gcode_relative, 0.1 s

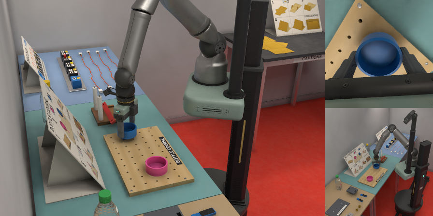R 340 338 774, 0 0 -100, -26 -97 0, 77. Base. Camera -13 1596 1546, 15 -88 -46, -98 -17 1

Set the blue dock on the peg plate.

G91 G1 X-0.4 Y0.3 Z-4.3 A0.0 B0.0 C0.0 S66.8
